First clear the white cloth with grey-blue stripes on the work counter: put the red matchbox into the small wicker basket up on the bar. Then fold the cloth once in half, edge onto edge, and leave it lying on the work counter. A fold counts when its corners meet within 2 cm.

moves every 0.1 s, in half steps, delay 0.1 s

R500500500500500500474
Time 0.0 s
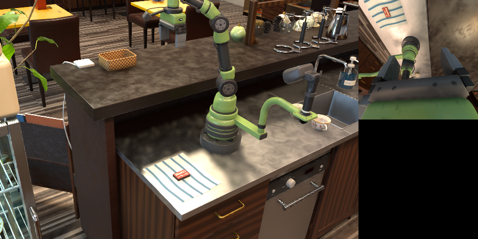C530 R497616586500600500443500582094

R502508496
R503524486
R506548472
R509574456
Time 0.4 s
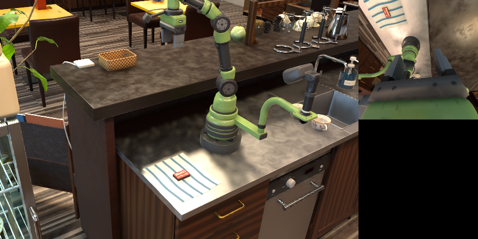C530 R498620584500600500443500582068

R512598443
R515618431
R517632423
R517638419
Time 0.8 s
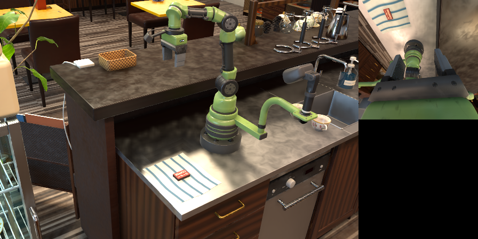C530 R500638574500600501443500582068

R519640419
R519640419
R519640419
R519640419
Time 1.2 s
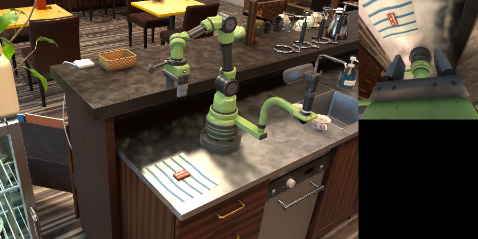C530 R503661560500600501443500582068

R517642419
R517642421
R517640421
R517640421
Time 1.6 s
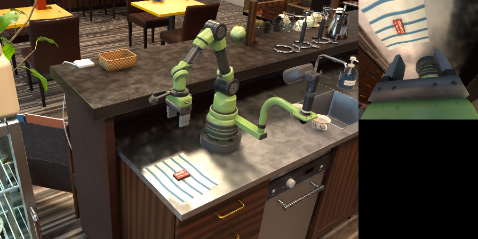C530 R506685547500600501443500582068

R517632425
R515620431
R512596445
R507572458
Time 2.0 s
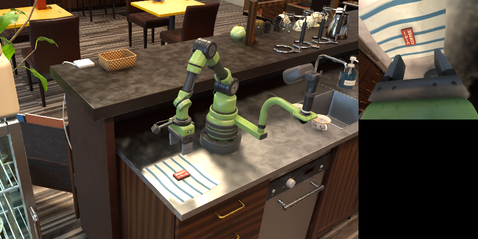C530 R509706535500600501443500582068

R504546472
hold
R500508494500498500500
hold
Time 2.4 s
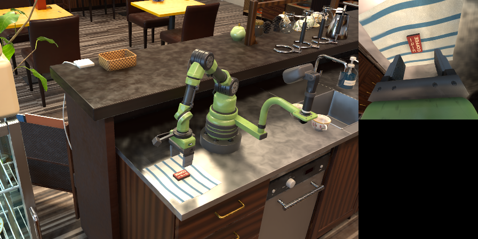C530 R509711532500600500443500582068

hold
R498504498500500500488
R494518494
R489536485
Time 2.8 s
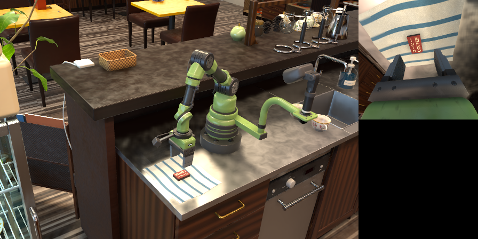C530 R509712532500600500443500582056

R482560477
R478576472
R484574477
R491562487
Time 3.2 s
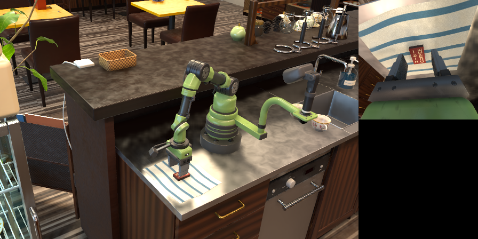C530 R506723528500600501443500582056

R496538494
hold
hold
R500502500
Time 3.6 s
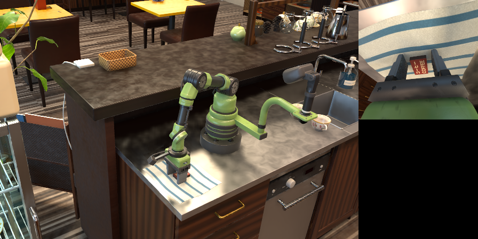C530 R506728527500600500443500582056

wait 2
R500500500500500500460
R500500500500500500460
R500500500500500500460
R500500500500500500464
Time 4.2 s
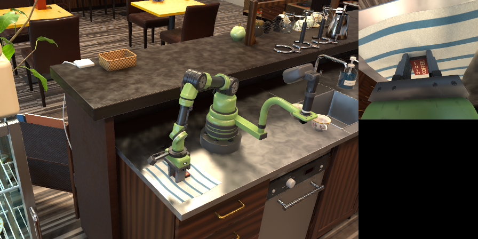C530 R506728527500600500443500582035

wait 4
R498482504498500500500
R493462510496504502500
R487434521494508504500
R480412535491514507500
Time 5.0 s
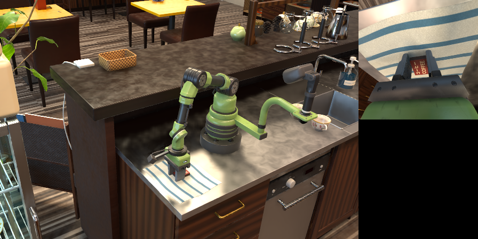C530 R505724528499600499444501583035

R468388556491520509500
R459372573489526511500
R454362585487530515500
R452358591485532521500
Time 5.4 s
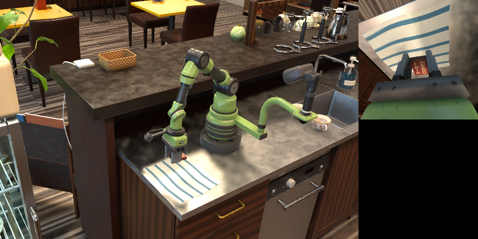C530 R500705537493600493454503589035

R450356593484532527500
R446356593484532531500
R443356596486534535500
R441360600487536539500
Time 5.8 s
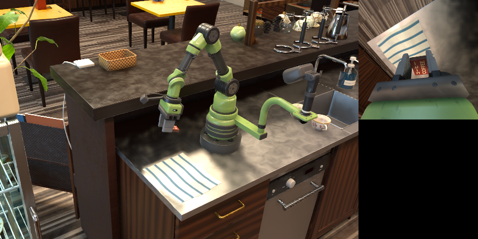C530 R491681552477596485470507595035

R439368610491540540500
R434378622495542538500
R429392634500546532500
R424406645504548526500
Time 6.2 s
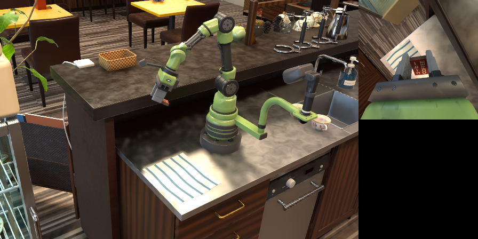C530 R481660570454588488490509599035

R422424653507550520500
R421440659509550515500
R421454665511548511500
R421462667511546509500
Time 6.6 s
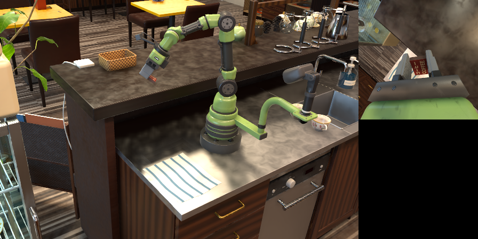C530 R468648595443582504516506599035

R421464669511542511500
R421466667511540513500
R421468667513536515500
R419470667515532517500
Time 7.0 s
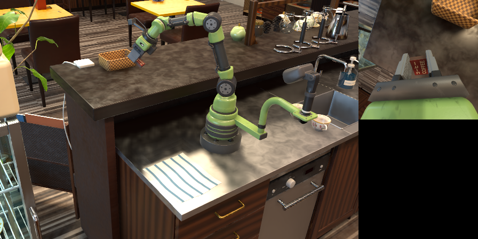C530 R455642622442579522539502592035

R419480667517530519500
R421492663517528521500
R430504648515524521500
R439514626515518519500
